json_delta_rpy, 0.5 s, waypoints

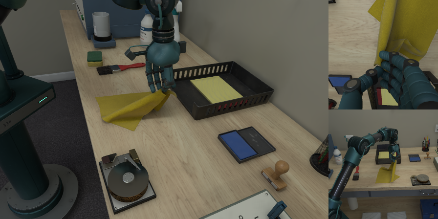R 720 111 122, 9 1 -100, -69 72 -6, 0, tips 0 -9 143, 35 1 145, 12 4 147, -12 1 146, -35 0 145. Camera 897 -433 483, -23 75 -62, 93 36 9

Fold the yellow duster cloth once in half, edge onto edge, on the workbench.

{"arm": {"position": {"x": 40.6, "y": -22.4, "z": -23.3}, "rotation": {"roll": 0.9, "pitch": -1.5, "yaw": -6.3}, "thumb": {"thumb_x": 0.0, "thumb_y": 3.9, "thumb_z": -1.3}, "index": {"index_x": 0.0, "index_y": -0.3, "index_z": -0.2}, "middle": {"middle_x": 0.0, "middle_y": -3.3, "middle_z": -1.2}, "ring": {"ring_x": 0.0, "ring_y": -1.6, "ring_z": -0.7}, "little": {"little_x": 0.0, "little_y": -0.3, "little_z": -0.1}}}
